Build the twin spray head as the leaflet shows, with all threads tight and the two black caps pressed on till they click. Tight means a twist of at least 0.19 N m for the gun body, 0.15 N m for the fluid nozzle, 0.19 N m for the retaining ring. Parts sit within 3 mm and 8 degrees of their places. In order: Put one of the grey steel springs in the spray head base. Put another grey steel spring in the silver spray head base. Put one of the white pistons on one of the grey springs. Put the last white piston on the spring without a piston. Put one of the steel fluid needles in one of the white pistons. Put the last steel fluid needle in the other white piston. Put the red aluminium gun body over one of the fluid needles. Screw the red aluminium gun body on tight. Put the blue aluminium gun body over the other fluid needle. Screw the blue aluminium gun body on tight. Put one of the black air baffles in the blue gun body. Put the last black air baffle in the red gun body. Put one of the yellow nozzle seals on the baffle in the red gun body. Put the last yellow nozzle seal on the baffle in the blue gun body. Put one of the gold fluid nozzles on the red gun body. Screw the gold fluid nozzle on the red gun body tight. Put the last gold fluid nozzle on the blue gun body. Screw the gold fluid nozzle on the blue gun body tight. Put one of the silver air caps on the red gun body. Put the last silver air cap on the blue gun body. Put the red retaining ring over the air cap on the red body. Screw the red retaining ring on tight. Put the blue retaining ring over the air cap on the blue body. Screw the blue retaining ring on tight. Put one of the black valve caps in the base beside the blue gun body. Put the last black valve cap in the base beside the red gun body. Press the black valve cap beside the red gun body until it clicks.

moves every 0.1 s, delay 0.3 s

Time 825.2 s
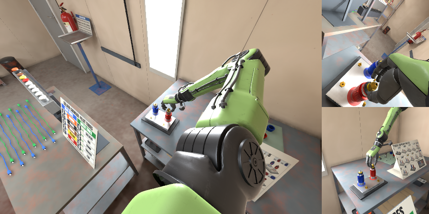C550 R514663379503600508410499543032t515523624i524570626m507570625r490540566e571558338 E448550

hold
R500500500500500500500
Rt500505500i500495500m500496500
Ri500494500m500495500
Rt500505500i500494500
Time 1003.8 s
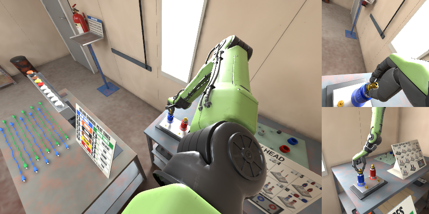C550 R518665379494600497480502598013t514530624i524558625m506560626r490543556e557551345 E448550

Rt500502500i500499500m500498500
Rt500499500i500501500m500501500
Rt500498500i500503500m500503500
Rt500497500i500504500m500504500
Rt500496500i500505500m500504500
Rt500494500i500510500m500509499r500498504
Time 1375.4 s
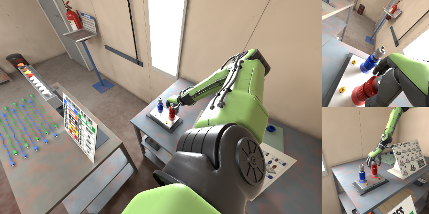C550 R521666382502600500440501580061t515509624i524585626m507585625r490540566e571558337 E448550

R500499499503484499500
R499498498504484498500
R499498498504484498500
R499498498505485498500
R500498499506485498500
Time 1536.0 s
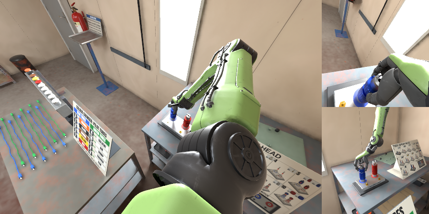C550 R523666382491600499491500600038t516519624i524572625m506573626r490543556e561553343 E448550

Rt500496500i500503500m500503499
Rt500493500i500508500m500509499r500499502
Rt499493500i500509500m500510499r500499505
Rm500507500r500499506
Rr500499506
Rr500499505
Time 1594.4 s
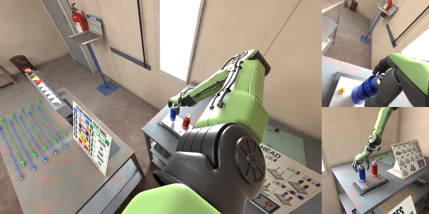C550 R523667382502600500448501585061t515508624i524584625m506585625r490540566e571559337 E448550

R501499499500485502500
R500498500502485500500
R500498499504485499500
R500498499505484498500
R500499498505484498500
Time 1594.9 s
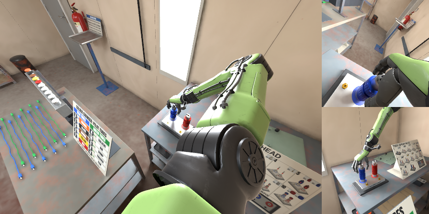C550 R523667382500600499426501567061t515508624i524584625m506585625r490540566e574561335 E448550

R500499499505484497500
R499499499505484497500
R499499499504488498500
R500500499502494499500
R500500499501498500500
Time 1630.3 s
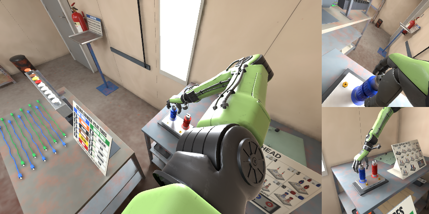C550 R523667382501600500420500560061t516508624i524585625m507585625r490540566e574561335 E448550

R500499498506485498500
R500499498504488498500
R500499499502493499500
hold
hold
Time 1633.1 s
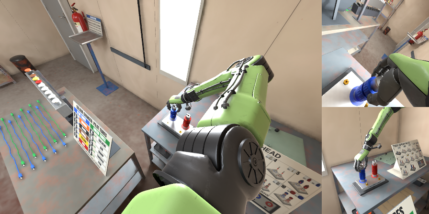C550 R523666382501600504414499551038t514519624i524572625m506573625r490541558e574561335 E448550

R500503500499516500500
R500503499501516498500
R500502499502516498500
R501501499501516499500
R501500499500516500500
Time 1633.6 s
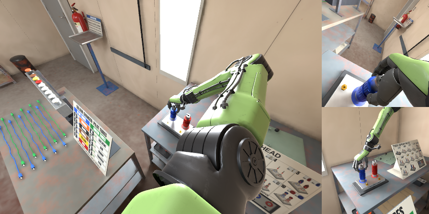C550 R523667383500600499432501573038t515519624i523572625m506573625r490543556e574561336 E448550

R502500500499516502500
R502499500499516502500
R502499499499516500500
R501499499499516499500t500509499m500495499r500501499
R500500500499516501500t499507499
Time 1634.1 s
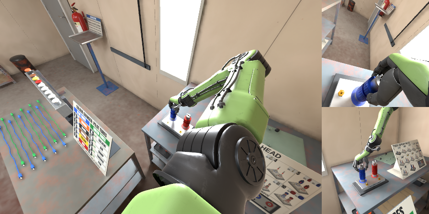C550 R523666382500600500456500590038t515519624i523572625m506573625r490543556e572559337 E448550

R500500499500516504500t498509499
R502500499500516507500t499508499i500496500m500495499
R502500499500513507500r500500501
Ri500495499
Rt501510498m500494498
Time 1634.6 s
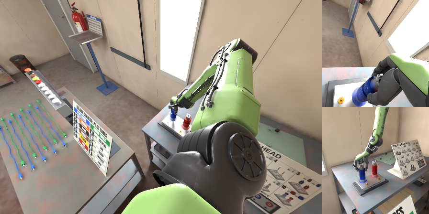C550 R524666382496600499483500599039t514519624i524573625m506574625r490544555e561553343 E448550

R500500500500500500500t501511498i499494499m500493498
Rr500500499
hold
hold
Rt500506499i499497499m500497499
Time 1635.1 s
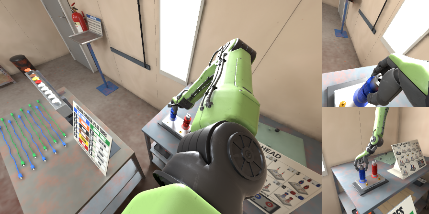C550 R524666382491600499492500600038t514519624i524572626m506574625r490544556e560553343 E448550

R501500499t499500500i500501500m500500501r500500501
Rt500499500i500502500m500502500
Rt500497500i500503500m500503500
Rt500496500i500503500m500503499
Rt500492500i500509500m500507500r500499502
Rt500492500i500510500m500508500r500498505
Ri499507500r500497507
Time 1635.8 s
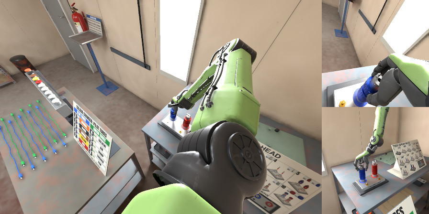C550 R524666382491600499492500600044t514517624i524575626m507577625r490544556e560553343 E448550

Rt501498500r500498506
Rt501499500r500499504
R499500500500497498500
R498500500501490495500r500500502
R498500500501485493500r500500501
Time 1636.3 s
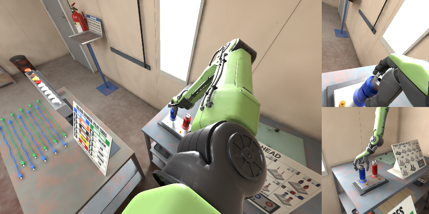C550 R524666382491600499492500600061t515509624i524585626m507585625r490540564e561553343 E448550

R499500499500484494500
R500499500500484497500
R500499500500484500500
R500500499501484500500
R500501499501484499500
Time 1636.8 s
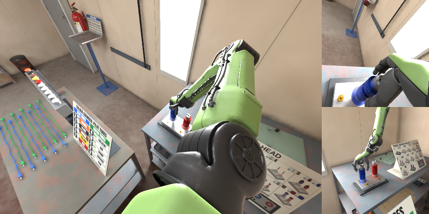C550 R523666382500600499471501596061t515508624i523585626m507585625r490540566e563554342 E448550

R499502500501485498500
R499502500500484499500
R499502500499484500500
R500500500498484502500
R501499500498485502500
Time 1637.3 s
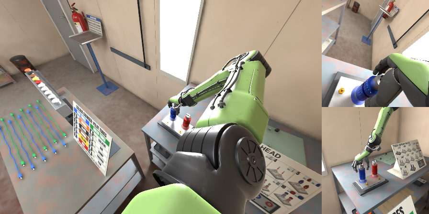C550 R523667382502600500446501584061t515508624i523585626m507585625r490540566e572559337 E448550

R501498500500485501500
R500498499502484500500
R499498499504484499500
R500498499505484498500
R500498498505484498500
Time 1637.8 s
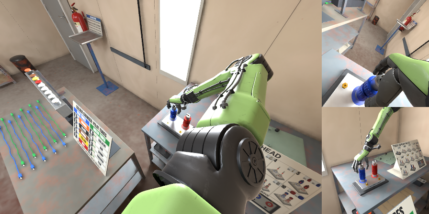C550 R523667382500600499424501565061t515508624i523585626m507585625r490540566e574561335 E448550

R500499498505485498500
R499499498506485498500
R499499499505488498500
R500499499502493499500
R500500500
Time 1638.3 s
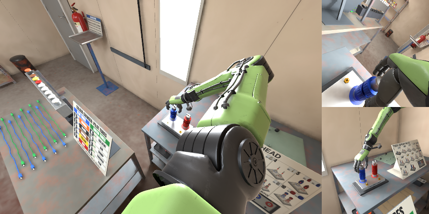C550 R523666382503600508409499541061t515508624i523585626m507585625r490540566e574562335 E448550

hold
R500500500
Rt500505500i500496500m500495500
hold
Rt500505500i500496500m500495500
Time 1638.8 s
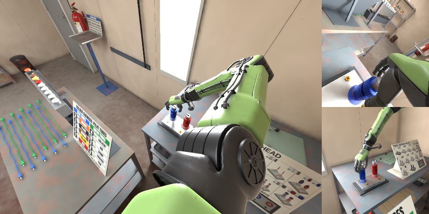C550 R523666382503599511405499532061t515508624i523585626m507585625r490540566e574561335 E448550

Rt500504500i500496500m500495500
Rt500504500i500495500m500495500
Rt500504500i500495500m500495500
Rt500504500i500494500m500495500
Rt500504500i500494500m500495500
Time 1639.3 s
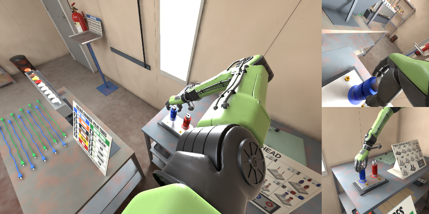C550 R523666382503599511405499533049t515515624i523579626m507578625r490540566e574561335 E448550

Rt499500500i500494500m499500500
Ri500498500m500499500
Rt500505499i500497499m500497499
Rt501510499i500496499m500494499r500500497
Rt501509499
Rt501509499i499495499r500500497
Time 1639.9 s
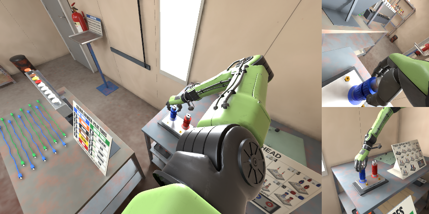C550 R523666382503599511405499533040t515517624i524572626m506574626r490540566e574561335 E448550

R500500499499504500500m500495498r500500497
R500500500497510501500
R500501501495514502500r500500497
R500501501494516503500m500494499r500501497
R500501501494516503500t502510499
R501501501495516502500t502511498i500494499m500494499r500501498
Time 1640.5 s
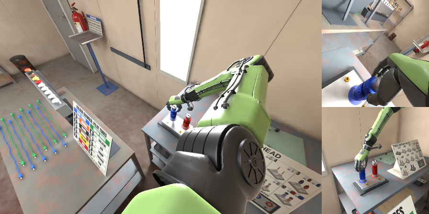C550 R523666382503600509408499539039t515519624i524572626m506573625r490540561e574561335 E448550

R501502500496516501500t502512498r500501498
R500503500497516501500i499494499
R500503499499516500500m500493498r500501499
R500502499501516498500t503512498
R500502499502516498500
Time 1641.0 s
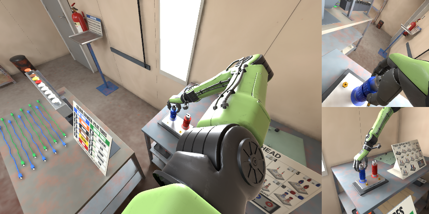C550 R523666382500600500422501563038t514519624i524571625m506573625r490542557e574561335 E448550

R501501499501516499500
R501500499500516501500
R501500499499516502500
R501499499499516501500
R501499499499516499500
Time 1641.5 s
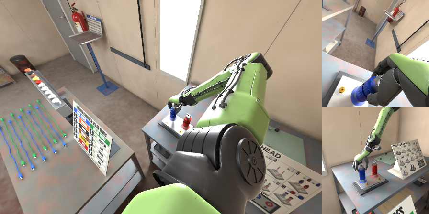C550 R523667383501600500443501582038t514519624i524571625m506572625r490543556e573560337 E448550

R500499499499516500500
R499500499500516502500
R500500499500516504500
R501500499500516507500
R501499499500513507500
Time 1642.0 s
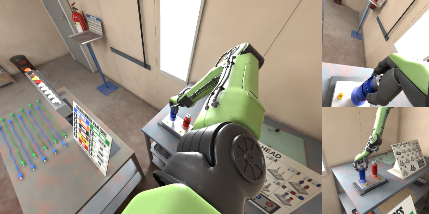C550 R524666382500600499469501595038t516519624i524572626m507573625r490543556e565555341 E448550

hold
R500500499500502501500
hold
hold
Rt502508499i499494499m500495499
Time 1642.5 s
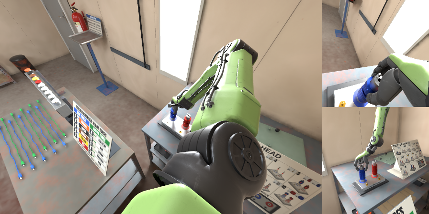C550 R523666382491600499491500600038t515519624i524572626m507573625r490543556e561553343 E448550

Rt501503500i500498500m500498500
Rt500499500i500501500m500501500
Rt500498500i500502500m500502500
Rt500497500i500503500m500503500
Rt500496500i500504500m500504500
Rt500491500i500511499m500510499r500499504
Rt500493500r500499505
Ri500506500m500505500r500499505
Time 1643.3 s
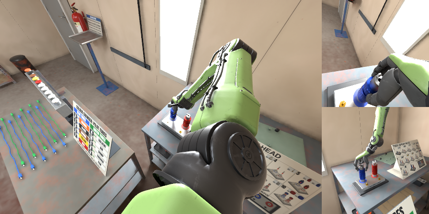C550 R523666382491600499492500600043t515517624i524575626m507576626r490543556e561553343 E448550

Rr500499505
R500500500500499499500r500499505
R499500500500493496500
R498500500500488493500
R498499500500485493500
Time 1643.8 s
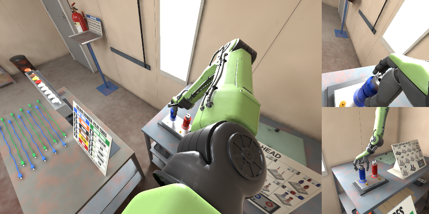C550 R523666382491600499492500600061t515509624i524585626m507585625r490541562e561553343 E448550

R499499500500484495500
R501499500500484498500
R501500500501484501500
R500501499501484501500
R500502499501484499500
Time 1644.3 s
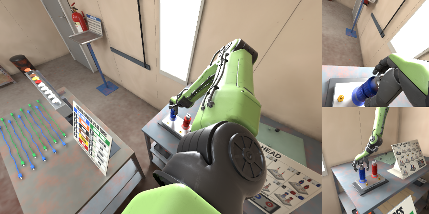C550 R523666382500600499472501596061t515509624i524585626m507585625r490540566e562553342 E448550

R499502499501484498500
R498501500500484499500
R499500500499484501500
R501500500498484502500
R501499499499484502500
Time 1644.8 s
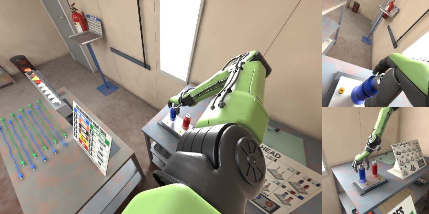C550 R523667382501600500448501585061t515509624i524585626m507585625r490540566e572559337 E448550

R500499499500485501500
R500498499502485499500
R500499499504484498500
R499498499505484498500
R500499499506484498500
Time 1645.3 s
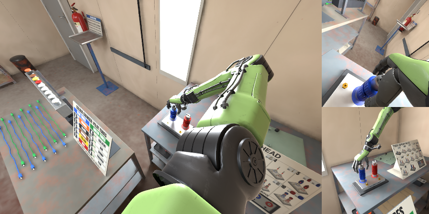C550 R523667382500600499424501565061t515509624i524585626m507585625r490540566e574561335 E448550

R500498499506484498500
R500499499505486498500
R500499499503491498500
hold
hold
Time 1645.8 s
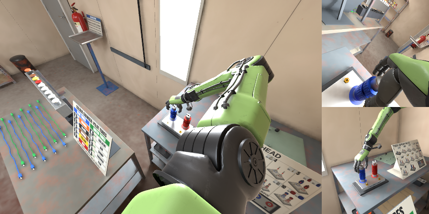C550 R523666382502600508409499540061t515509624i524585626m507585625r490540566e574562335 E448550

Rt500505500i500497500m500496500
Rt500506500i500496500m500495500
Ri500496500m500495500
Rt500504500i500495500m500495500
Rt500504500i500495500m500495500
